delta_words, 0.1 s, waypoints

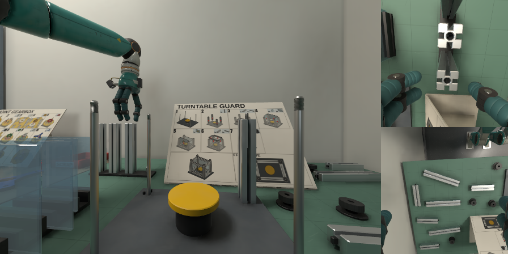R 451 -259 71, 0 100 0, -100 0 10, 126, tips 0 -75 146, 12 74 147, -12 74 147. L -213 -36 450, 0 100 0, 10 0 100, 56, tips 0 38 146, 12 -36 147, -12 -36 147. Base. Head 6 0. Camera 171, 0 0 100, 100 0 0

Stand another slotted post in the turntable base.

L left 1 down 55 tipaway 2 tipright 1 open 1t500500500i500500500m500500500 B500500500 E496501
